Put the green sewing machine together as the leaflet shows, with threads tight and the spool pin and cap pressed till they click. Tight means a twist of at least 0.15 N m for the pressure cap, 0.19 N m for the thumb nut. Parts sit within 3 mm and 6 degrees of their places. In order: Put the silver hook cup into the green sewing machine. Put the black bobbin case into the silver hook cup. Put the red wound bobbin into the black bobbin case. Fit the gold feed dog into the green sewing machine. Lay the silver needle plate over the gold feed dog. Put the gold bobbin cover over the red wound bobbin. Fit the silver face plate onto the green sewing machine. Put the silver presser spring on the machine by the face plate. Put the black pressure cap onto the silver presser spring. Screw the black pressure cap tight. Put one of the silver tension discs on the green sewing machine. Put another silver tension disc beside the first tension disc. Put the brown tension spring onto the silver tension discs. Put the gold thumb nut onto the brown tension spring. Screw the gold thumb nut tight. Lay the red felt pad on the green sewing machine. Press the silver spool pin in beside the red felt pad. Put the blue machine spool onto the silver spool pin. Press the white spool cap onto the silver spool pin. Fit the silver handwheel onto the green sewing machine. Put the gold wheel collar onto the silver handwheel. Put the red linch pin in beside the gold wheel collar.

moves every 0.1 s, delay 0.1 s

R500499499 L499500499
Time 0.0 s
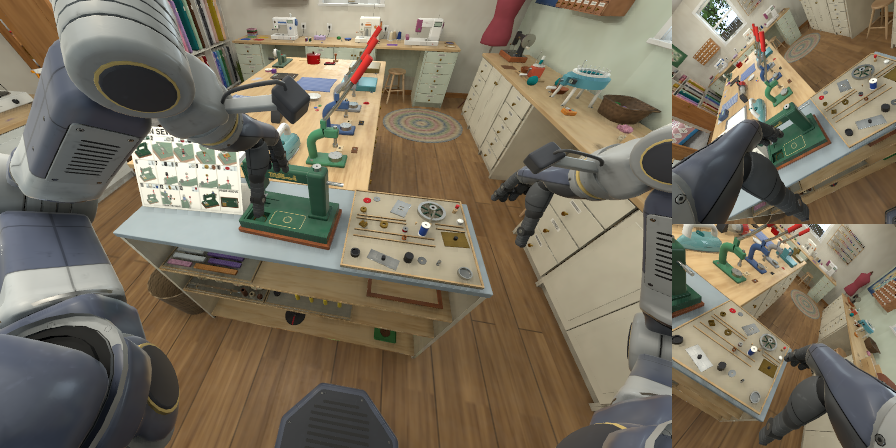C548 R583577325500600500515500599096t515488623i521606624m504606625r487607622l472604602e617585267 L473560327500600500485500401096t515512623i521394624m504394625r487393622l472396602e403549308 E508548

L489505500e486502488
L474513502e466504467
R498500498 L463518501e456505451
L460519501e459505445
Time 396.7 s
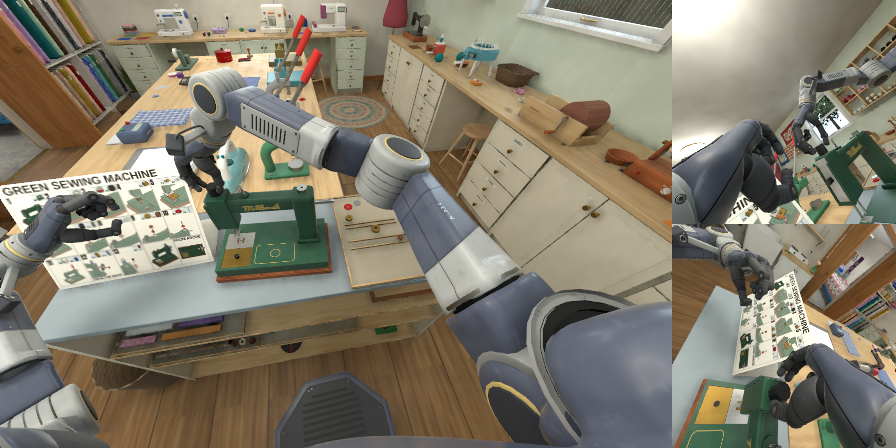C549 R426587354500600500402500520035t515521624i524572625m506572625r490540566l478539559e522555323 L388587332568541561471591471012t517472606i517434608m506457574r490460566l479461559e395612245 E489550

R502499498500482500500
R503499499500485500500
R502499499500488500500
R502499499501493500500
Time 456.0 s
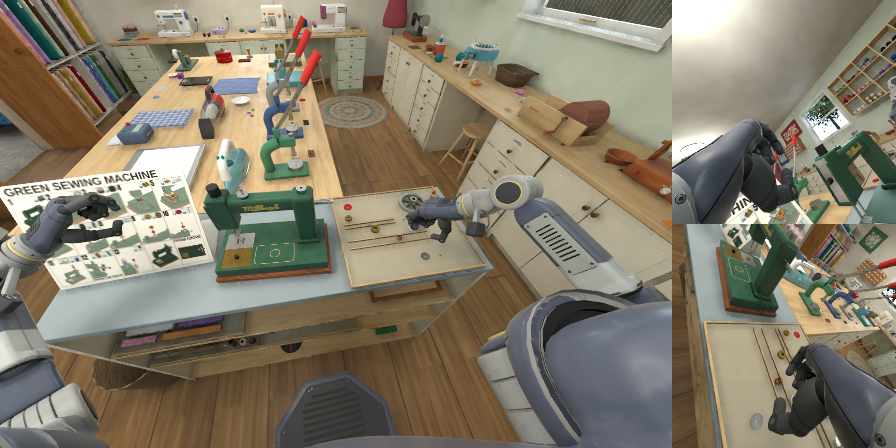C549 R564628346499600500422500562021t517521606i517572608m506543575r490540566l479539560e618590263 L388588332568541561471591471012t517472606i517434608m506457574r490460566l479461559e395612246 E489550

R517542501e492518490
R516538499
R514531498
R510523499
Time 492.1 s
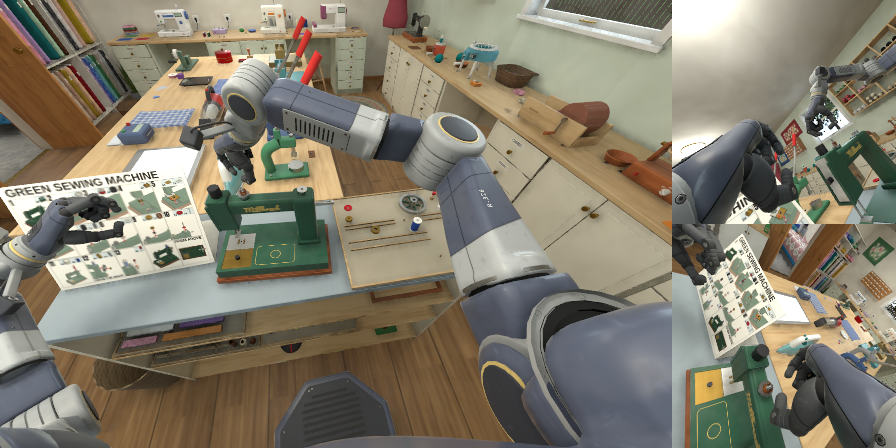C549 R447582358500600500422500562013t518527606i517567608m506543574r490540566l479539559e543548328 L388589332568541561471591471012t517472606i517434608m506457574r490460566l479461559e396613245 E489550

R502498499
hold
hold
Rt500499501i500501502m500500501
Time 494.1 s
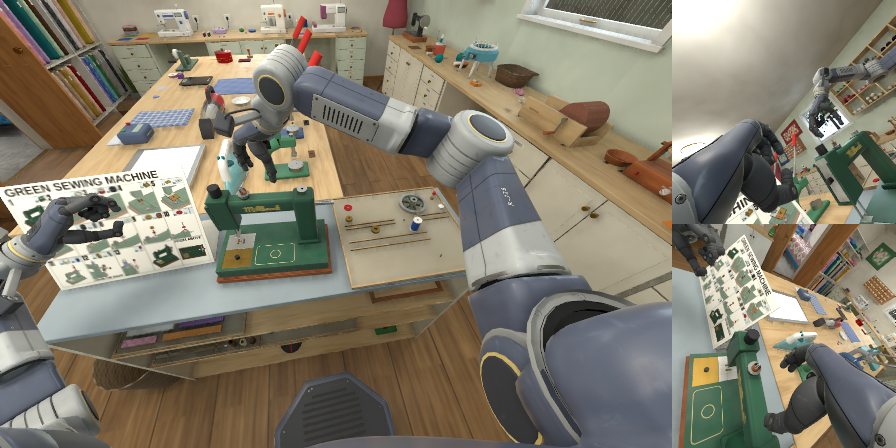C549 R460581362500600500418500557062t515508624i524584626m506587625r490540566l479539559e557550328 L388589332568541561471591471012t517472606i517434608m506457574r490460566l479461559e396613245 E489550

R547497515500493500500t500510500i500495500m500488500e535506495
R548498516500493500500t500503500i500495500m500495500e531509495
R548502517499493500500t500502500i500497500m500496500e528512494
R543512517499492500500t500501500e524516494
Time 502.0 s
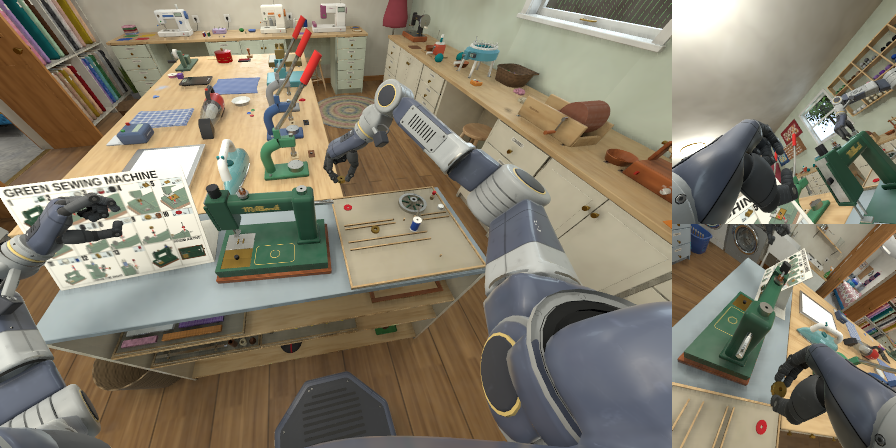C549 R502598380500600500400500508018t516528624i524561625m506562625r490543556l478542551e576566324 L388588332568541561471591471012t517472606i517434608m506457574r490460566l479461559e395613245 E489550

R479465486500496500500t500511497l500500499
R477465486500496501500
R476467485500495501500
R475470485500495500500
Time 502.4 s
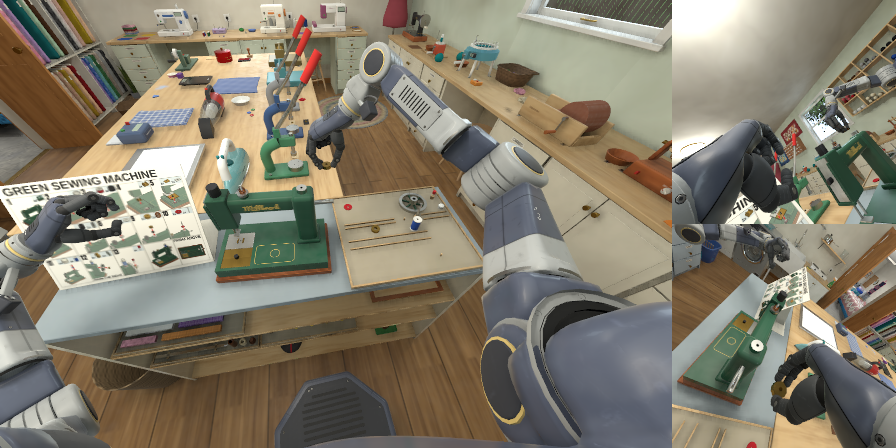C549 R493584375500600500400500502018t516528624i524561625m506562625r490543556l478542551e571560326 L388588332568541561471591471012t517472606i517434608m506457574r490460566l479461559e395612245 E489550

R470478485500495500500e475483505
R466486486500495500500e473487504
R462494485500495500500e469493504
R459499484500495500500e468497502
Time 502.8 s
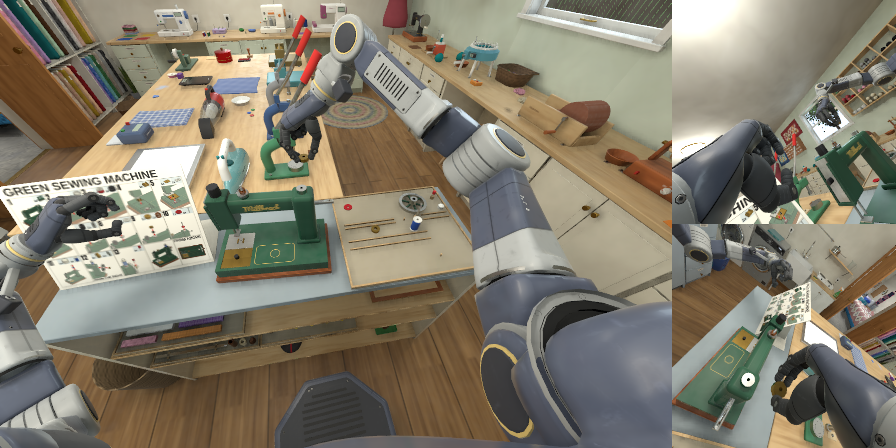C549 R479576369500600500400500494018t515528624i524561625m506562625r490543556l478542551e561554328 L388588332568541561471591471012t517472606i517434608m506457574r490460566l479461559e395613245 E489550

R460502483500495500500e468499501
R461503482500495501500e469499500
R461504482500495501500
R462504484501495500500
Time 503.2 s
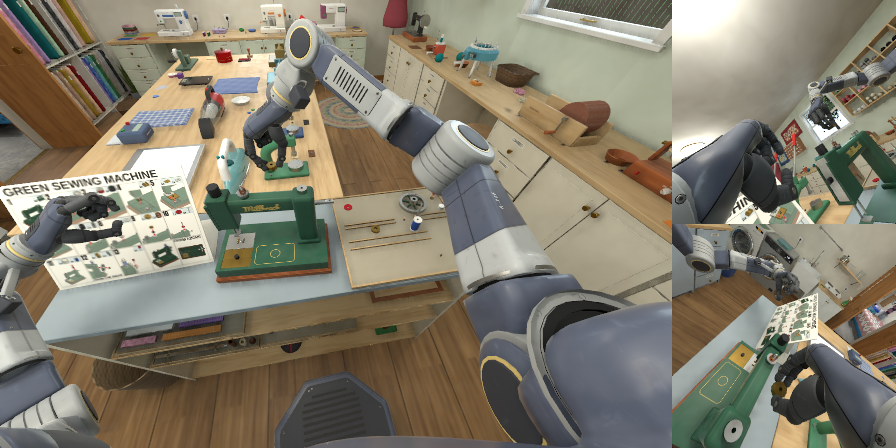C549 R459577361500600499401500485018t515528624i524561625m506562625r490543556l478542551e544552328 L388588332568541561471591471012t517472606i517434608m506457574r490460566l479461559e395612245 E489550

R467507487501495500500
R473511489500495501500
R481512492500497501500
R487510494500498500500
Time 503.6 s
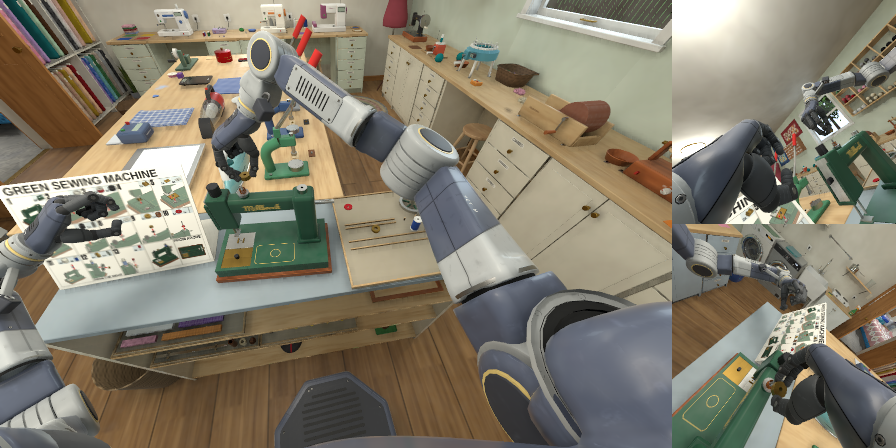C549 R446582357500600500402500479018t515528624i524561625m506562625r490543556l478542551e533554326 L388588332568541561471591471012t517472606i517434608m506457574r490460566l479461559e396612245 E489550

R493506496
R496504497500499501500
hold
hold
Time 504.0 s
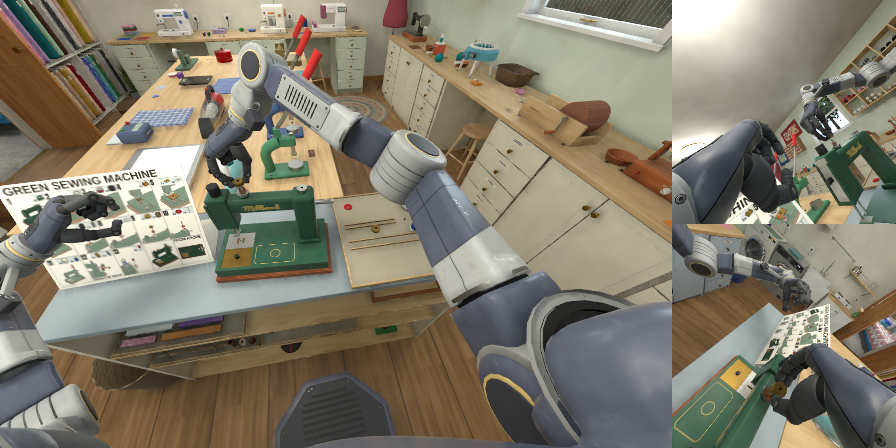C549 R443584356500600500403500477018t515528624i524561625m506562625r490543556l478542551e530554326 L388588332568541561471591471012t517472606i517434608m506457574r490460566l479461559e395612245 E489550

hold
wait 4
R503499498
hold
R502499499
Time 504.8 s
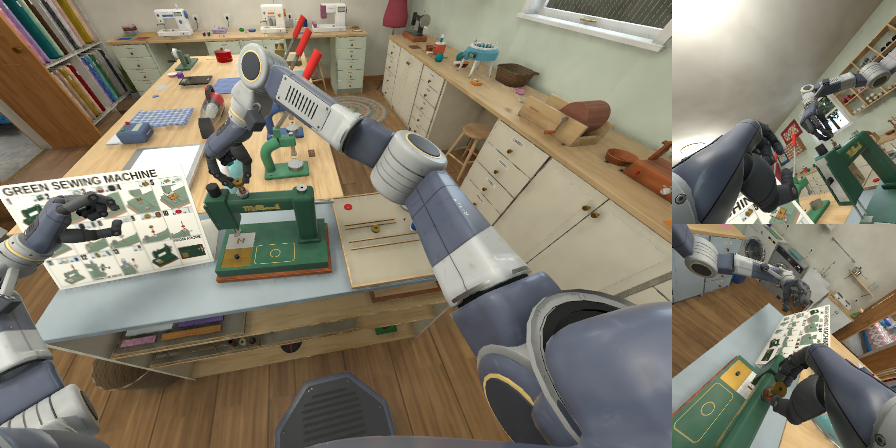C549 R443584356500600500403500477018t515528624i524561625m506562625r490543556l478542551e530555326 L388588332568541561471591471012t517472606i517434608m506457574r490460566l479461559e395612245 E489550

hold
hold
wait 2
R502500499500500501500
hold
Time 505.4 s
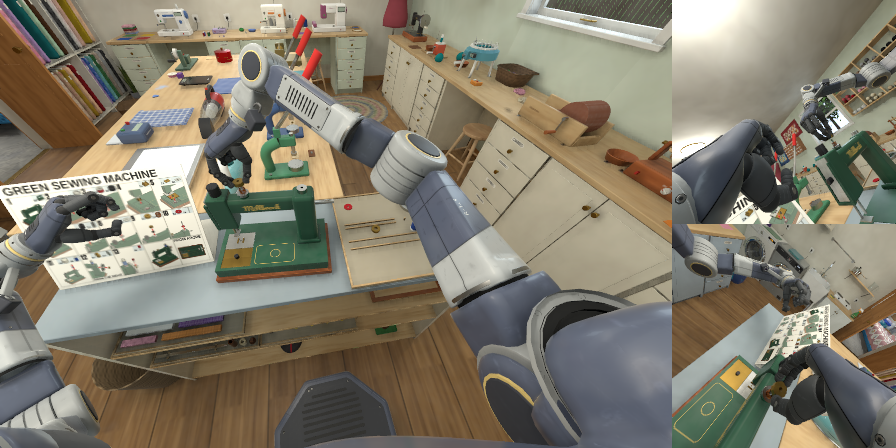C549 R443584356500600500403499477018t515528624i524561625m506562625r490543556l478542551e530555326 L388588332568541561471591471012t517472606i517434608m506457574r490460566l479461559e395612245 E489550

R502500499500500501500
hold
hold
hold
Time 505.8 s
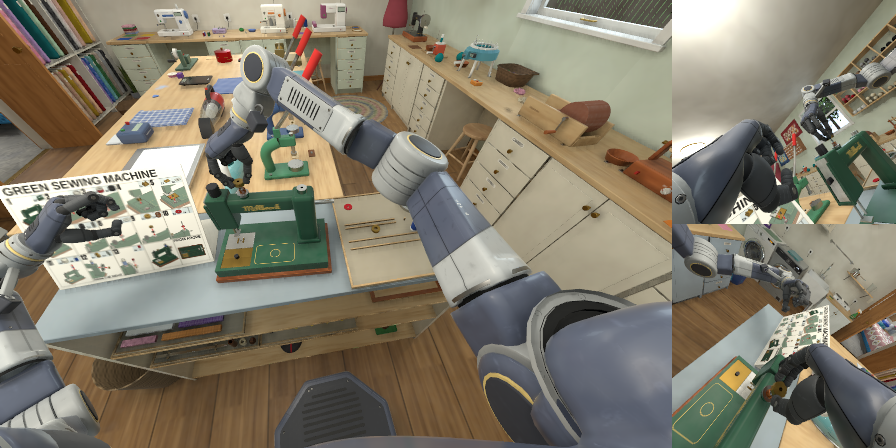C549 R443584356498600499403498477018t515528624i524561625m506562625r490543556l478542551e531555326 L388588332568541561471591471012t517472606i517434608m506457574r490460566l479461559e395612245 E489550

hold
R501500499
R501501499
R502502499
R502502499
R502503499
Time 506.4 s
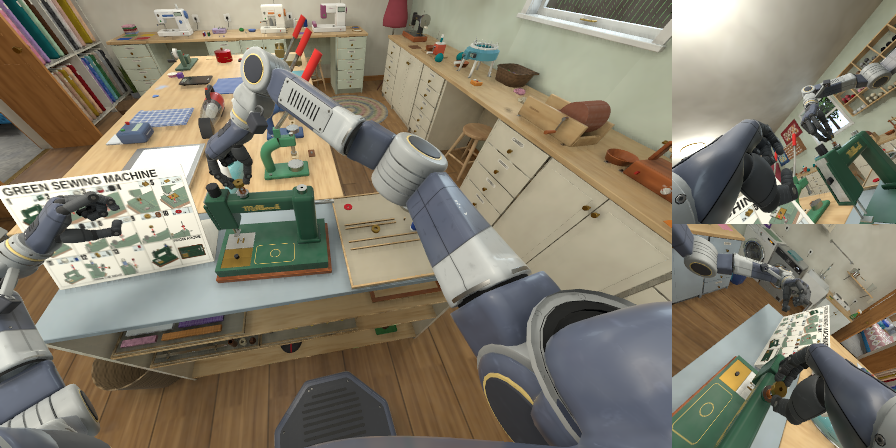C549 R443585356498600499403498477018t515528624i524561625m506562625r490543556l478542551e531556326 L388588332568541561471591471012t517472606i517434608m506457574r490460566l479461559e395612245 E489550

hold
R502503499
hold
hold
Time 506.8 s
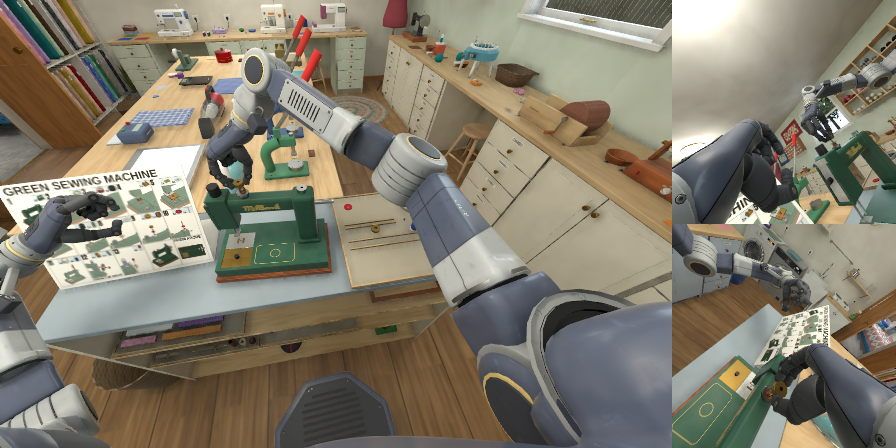C549 R443585357498600500403498477018t515528624i524561625m506562625r490543556l478542551e531556326 L388588332568541561471591471012t517472606i517434608m506457574r490460566l479461559e395612245 E489550

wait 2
R502501499
R503500499
Re501497500
R503501498
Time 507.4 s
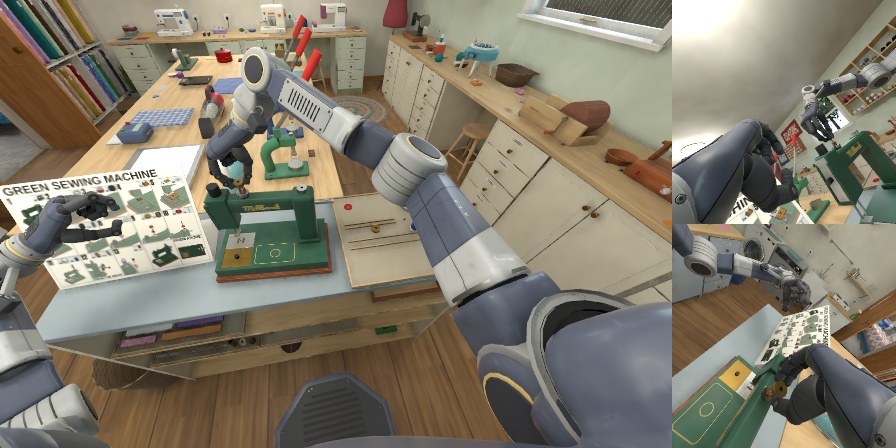C549 R443585356499600499403498477018t515528624i524561625m506562625r490543556l478542551e531556326 L388588332568541561471591471012t517472606i517434608m506457574r490460566l479461559e395612245 E489550

R503500498
R503501498
R502501498
hold
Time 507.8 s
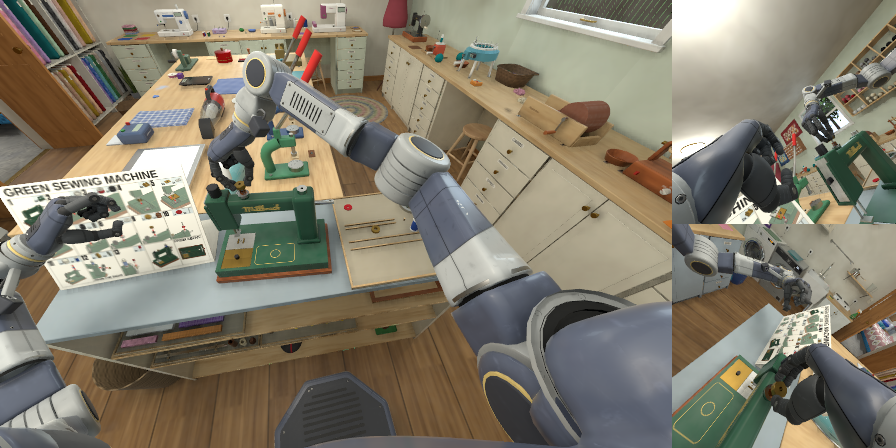C549 R443586356498600500403498477018t515528624i524561625m506562625r490543556l478542551e532556326 L388588332568541561471591471012t517472606i517434608m506457574r490460566l479461559e396613245 E489550

hold
hold
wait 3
R501500499
R501501499
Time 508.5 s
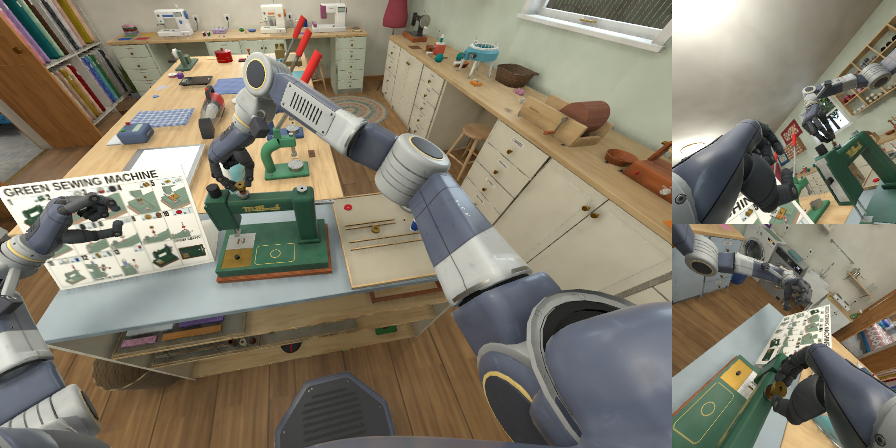C549 R443587356498600499403498477018t515528624i524561625m506562625r490543556l478542551e532556326 L388588332568541561471591471012t517472606i517434608m506457574r490460566l479461559e396613245 E489550

R502502499
R502502499
hold
hold
hold
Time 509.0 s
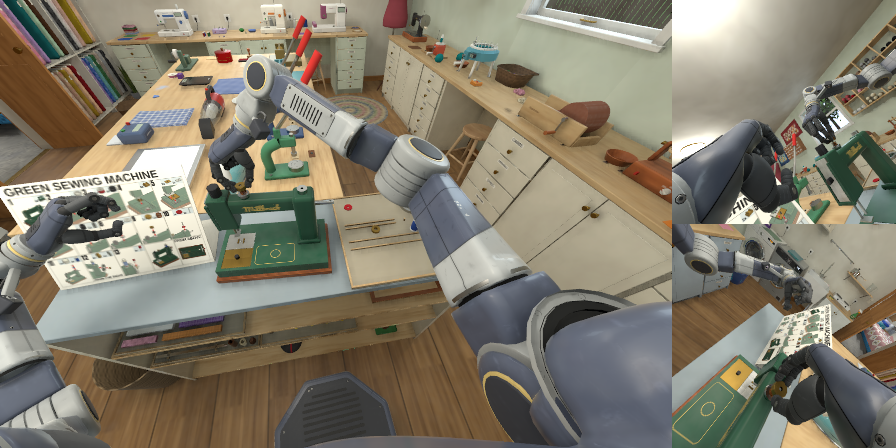C549 R443587356498600499403498477018t515528624i524561625m506562625r490543556l478542551e532557326 L388588332568541561471591471012t517472606i517434608m506457574r490460566l479461559e396613245 E489550

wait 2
R502501499500504500500t501515496i498491497m500493497
R502501499500509500500t501516496m500492497
R502500499500513500500
R502500499500517500500t502516495
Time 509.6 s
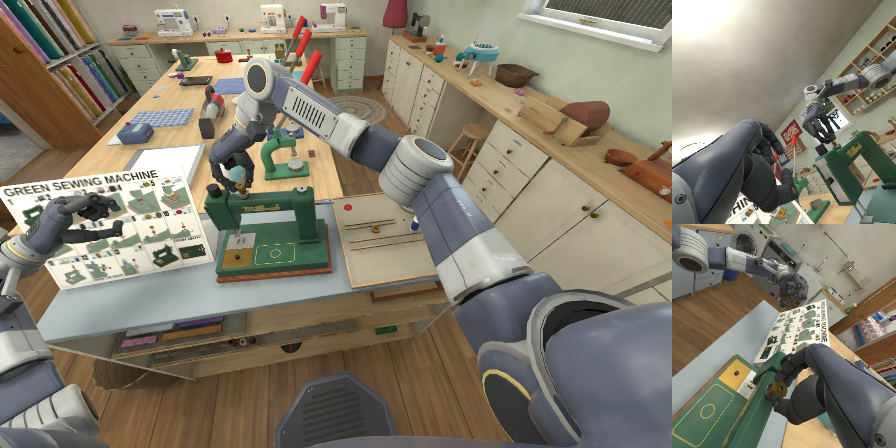C549 R443587356498600500401498486017t514529624i524561625m506562625r490543556l478542551e534557327 L388588332568541561471591471012t517472606i517434608m506457574r490460566l479461559e396613245 E489550

R502500499500519500500
R502500499500519500500e512495502
R502500499500519500500e511492501
R502500499500519500500
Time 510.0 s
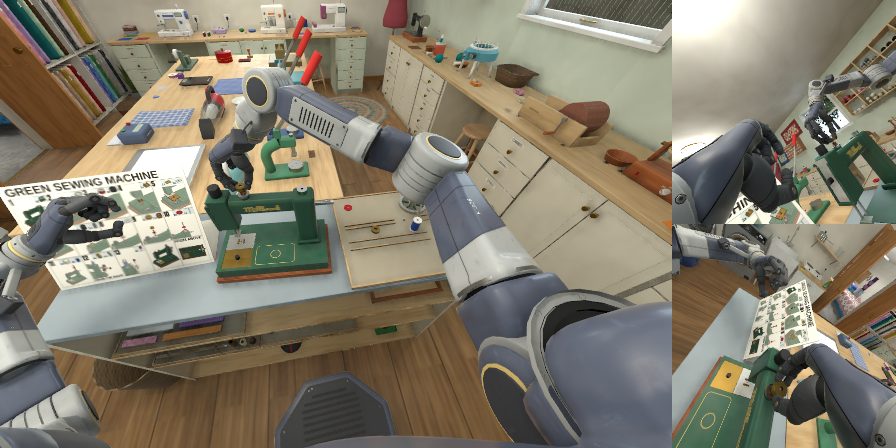C549 R443588356499600500401499514017t514529624i524561625m506562625r490543556l478542551e540557328 L388589332568541561471591471012t517472606i517434608m506457574r490460566l479461559e396613245 E489550

R502500499500519500500t504516496i498491497
R502501499500519500500
R502501499500519500500
R502501498500519500500
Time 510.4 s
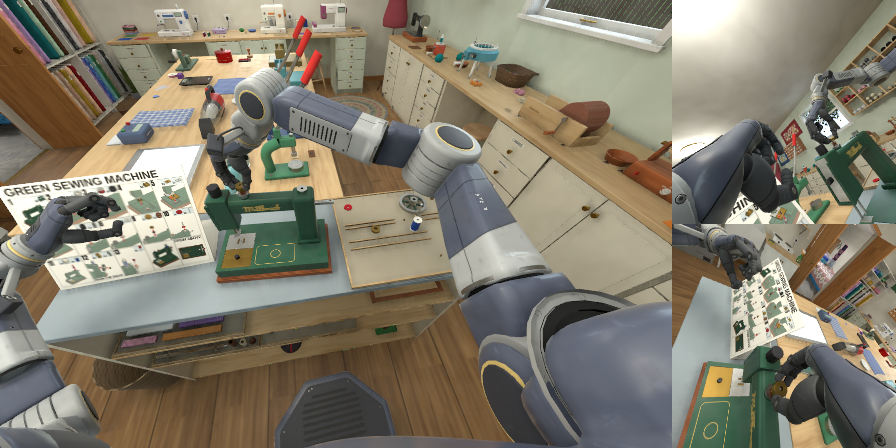C549 R443587356498600500411498545017t515529624i524561625m506562625r490543556l478542551e543552328 L388588332568541561471591471012t517472606i517434608m506457574r490460566l479461559e396613245 E489550

R502501498500519500500e497487498
R502501499500519500500
R502500499500518500500
R502500499500518499500
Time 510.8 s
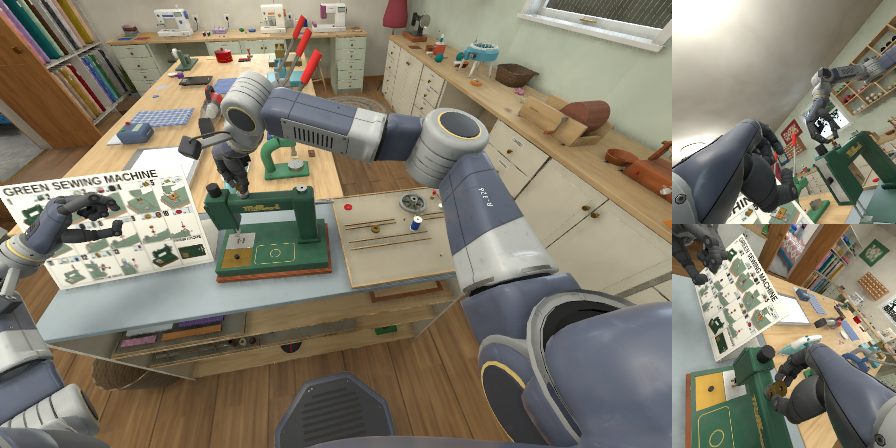C549 R443587356498600501425498566017t516529624i524561625m506562625r490543556l478542551e543547327 L388588332568541561471591471012t517472606i517434608m506457574r490460566l479461559e395612245 E489550

R502501499500519499500
R501501499500519500500
R502500499500519500500e486491496
R502500499500519500500e484491495
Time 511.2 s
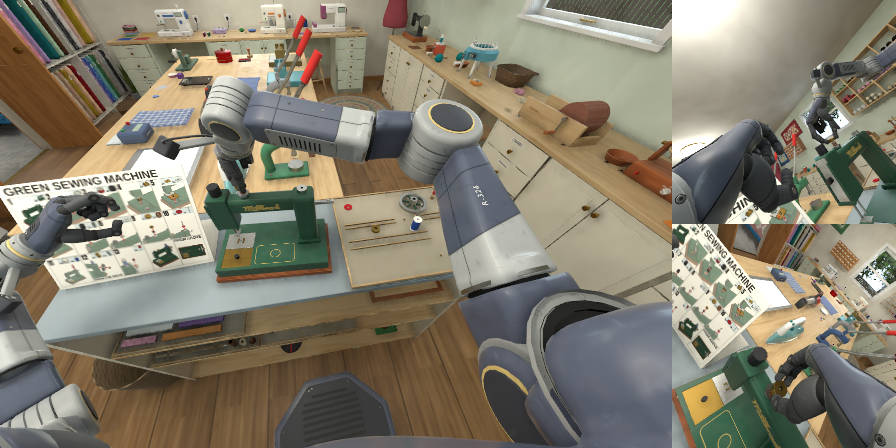C549 R443587356498600501449498586017t516529624i524561625m506562625r490543556l478542551e537543326 L388588332568541561471591471012t517472606i517434608m506457574r490460566l479461559e395612245 E489550

R501501499500519499500e482494495
R502500499500519499500e481496494
R502501499500519500500e481497494
R502501499500519500500
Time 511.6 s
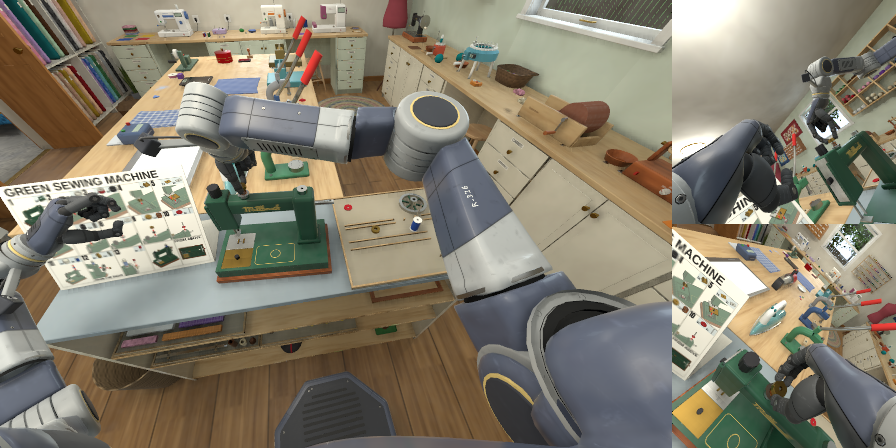C549 R443587356499600502476498597017t516529624i524561625m506562625r490543556l478542551e530540323 L388588332568541561471591471012t517472606i517434608m506457574r490460566l479461559e396613245 E489550

R502501499500519500500
R502501499500519500500
R501501499500519500500t501516495
R501501499500518499500
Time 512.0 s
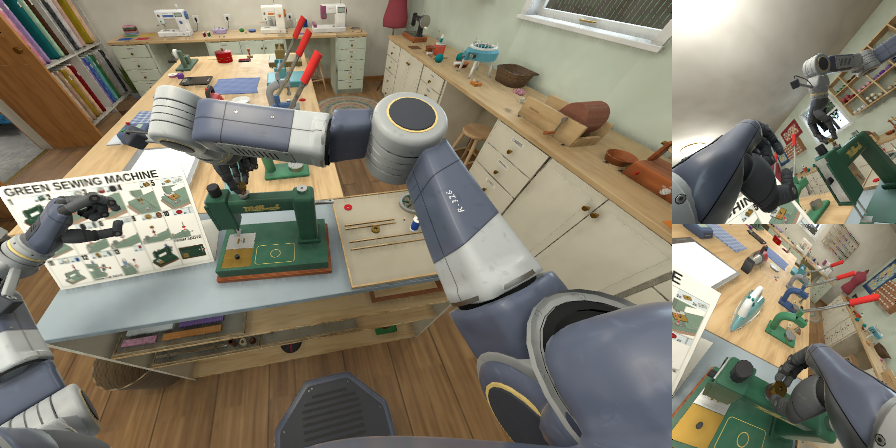C549 R443587356499600502501498600018t516529624i524561625m506561625r490543556l478542551e524540321 L388588332568541561471591471012t517472606i517434608m506457574r490460566l479461559e396613245 E489550

R502501499500518499500
R502501499500519500500e477501488
R502500499500519500500
R502500499499519500500
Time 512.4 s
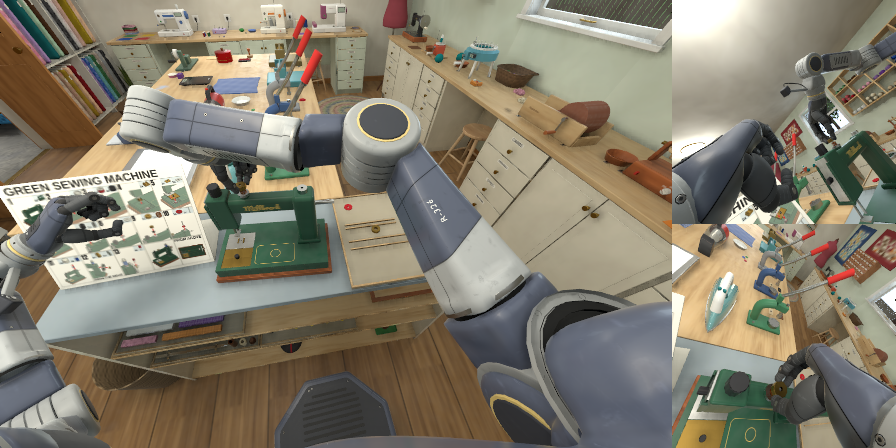C549 R443587356500600502532498595018t515528624i524561625m506561625r490543556l478542551e513540316 L388588332568541561471591471012t517472606i517434608m506457574r490460566l479461559e396612245 E489550

R502501499499519500500
R502501499500518500500
R502501499500514500500
R502501499500510500500
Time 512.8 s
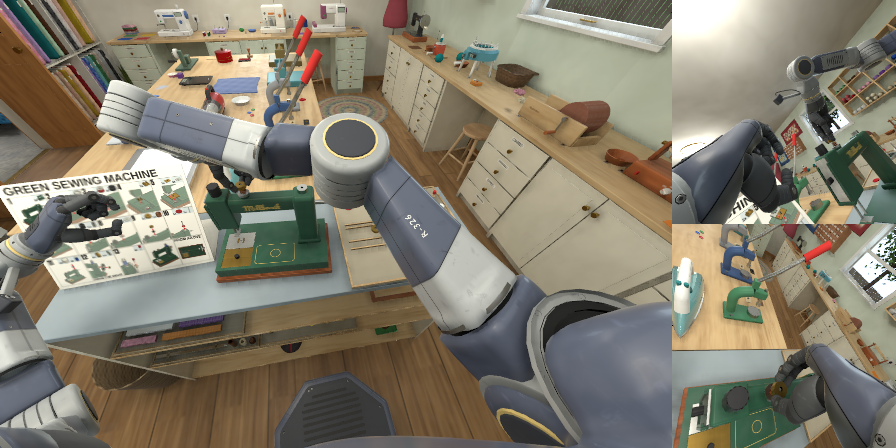C549 R443587356501600501556499583018t515528624i524561625m506561625r490543556l478542551e504543310 L388588332568541561471591471012t517472606i517434608m506457574r490460566l479461559e396612245 E489550

R502501499500506500500
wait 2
Rt502513497i499494498m500494498
Rt500504499i499498499m500498499
Rt500499500i500501500m500501500
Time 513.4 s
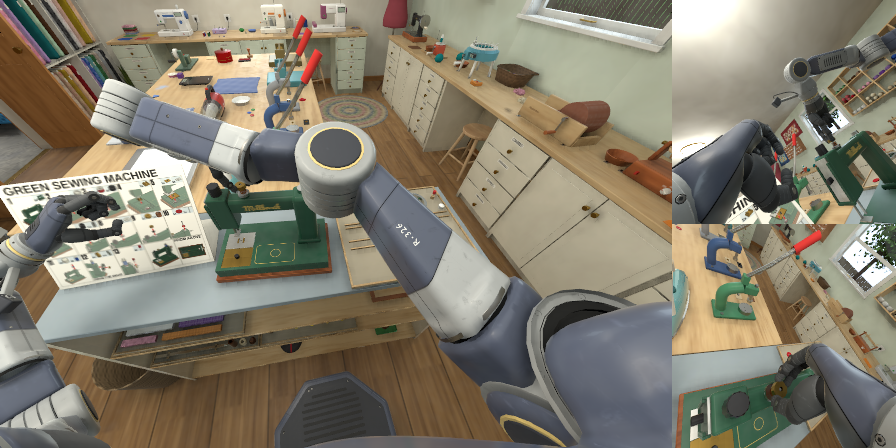C549 R443587356501600502560498580020t515527624i524561625m507562625r490543556l478542551e501544308 L388588332568541561471591471012t517472606i517434608m506457574r490460566l479461559e396612245 E489550

Rt500498500i500502500m500502500
Rt500497500i500503500m500504500
Rt500496500i500504500m500505500
Rt500494500i500508500m500507500r500500503l500499503
Rt500497500m500506500r500499504
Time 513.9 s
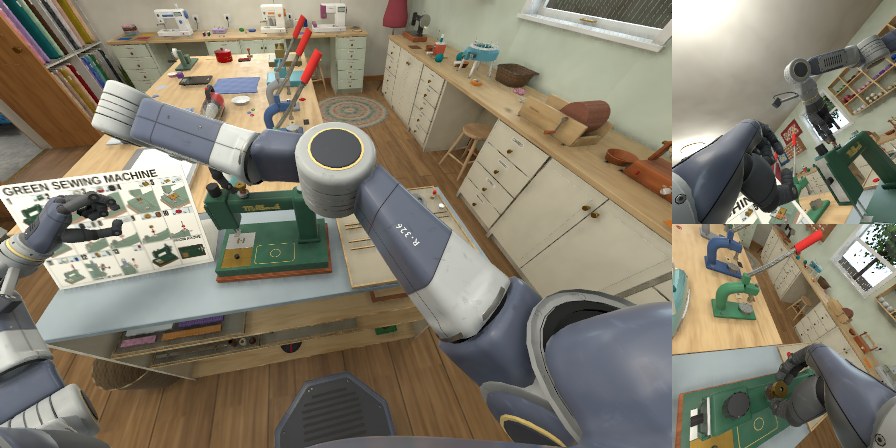C549 R443587356501600501560498580027t515524624i524565625m507566625r490543556l478541551e501544308 L388588332568541561471591471012t517472606i517434608m506457574r490460566l479461559e396612245 E489550

Rt500499500i500505500r500498507l501498506
Rt500501500r500499504l501499503
R502499499500499500500r500501504
R502499499500496500500r500500502l500500502
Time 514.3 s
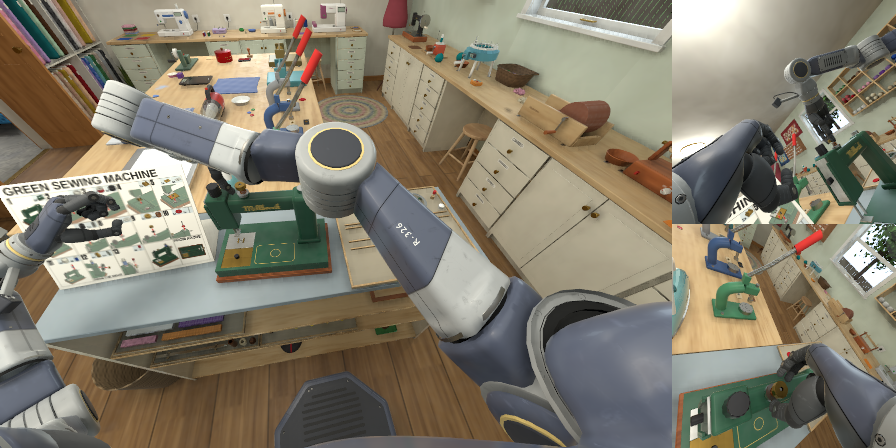C549 R443587356501600501560498580034t515522624i524571625m507571625r490541563l479540556e502544308 L388588332568541561471591471012t517472606i517434608m506457574r490460566l479461559e396612245 E489550

R502500499500492500500r500500502
R502500499500487500500
R502499499500484500500r500499501l500500502e519493513
R502499498500483500500r500499501
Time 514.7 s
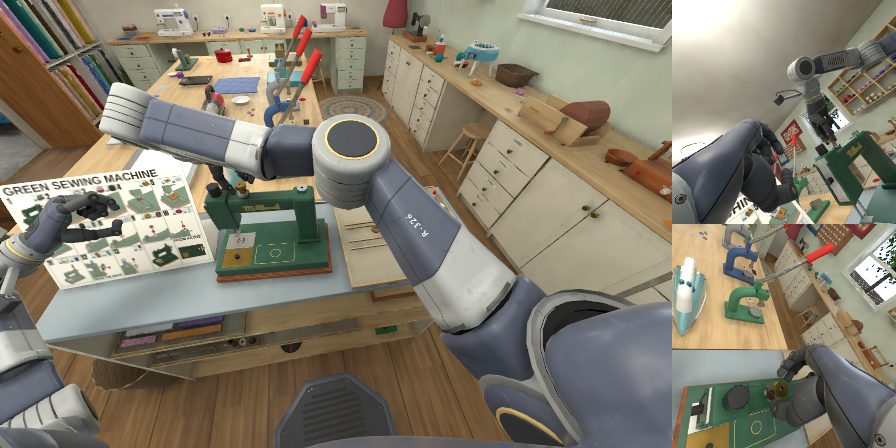C549 R443588356501600502544498590034t515522624i524571625m507571625r490541565l478539558e508542313 L388588332568541561471591471012t517472606i517434608m506457574r490460566l479461559e396613245 E489550

R502499498500482500500
R501499498500482500500r500500501l501500501
R501499499500482501500r500500501
R501499499500482501500
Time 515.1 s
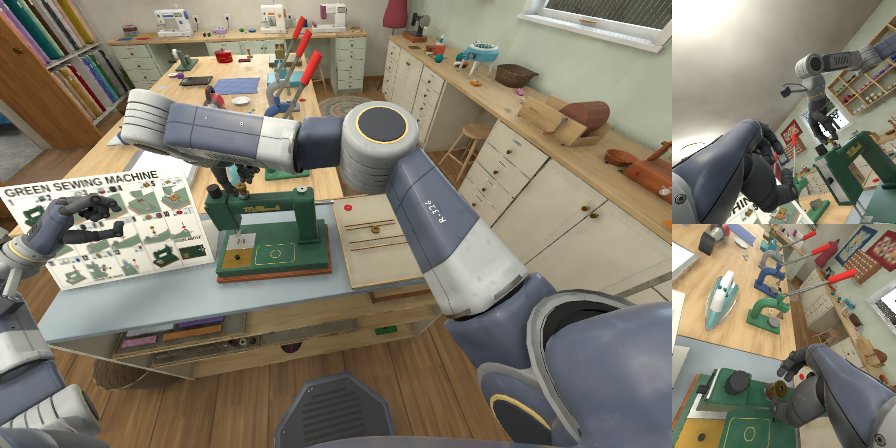C549 R443588356501600502518498598034t515522624i524571625m507571625r490540566l479539560e517541318 L388589332568541561471591471012t517472606i517434608m506457574r490460566l479461559e396613245 E489550

R502499499500482500500e518497507
R502499499500482500500
R502499499500482500500
R501498499500482500500
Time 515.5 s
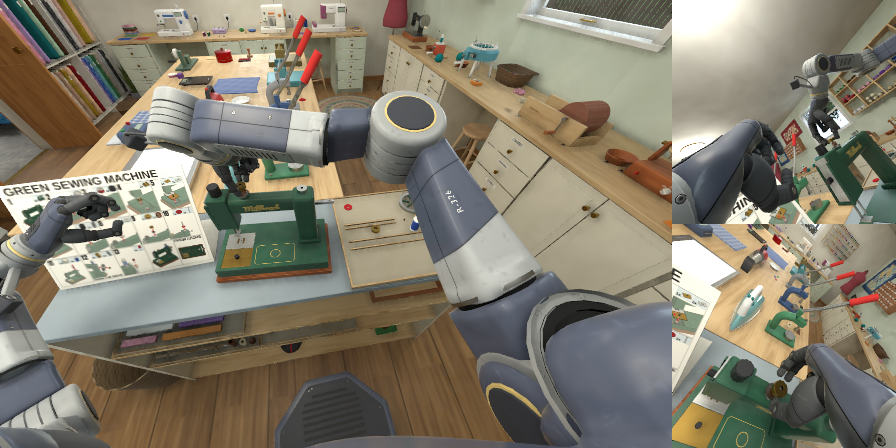C549 R443588356500600502494498600034t515522624i524571625m507571625r490540566l479539560e523540321 L388588332568541561471591471012t517472606i517434608m506457574r490460566l479461559e396613245 E489550

R501499499500483500500
R502500498500483500500
R502500498500482500500e516502505
R501500499500482500500e515503505
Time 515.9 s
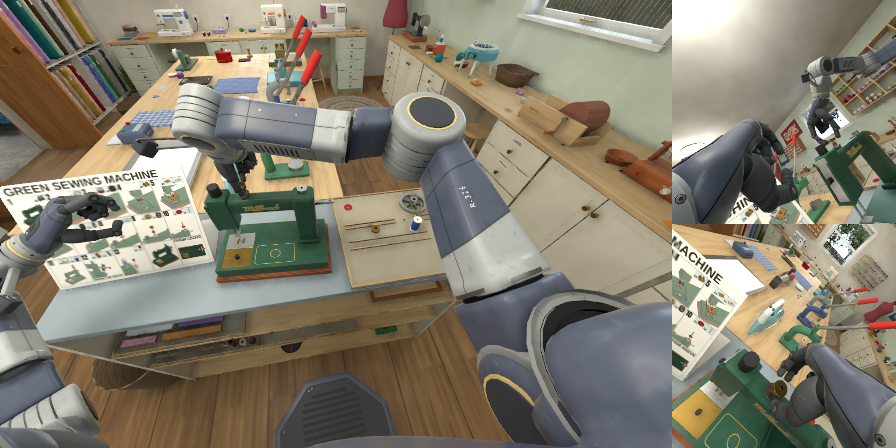C549 R443588356500600502464498593034t515522624i524571625m507571625r490540566l479539560e532541324 L388588332568541561471591471012t517472606i517434608m506457574r490460566l479461559e396612245 E489550

R501499500500482501500e513505505
R501500499499482501500
R501500499499482500500
R501499499500482500500
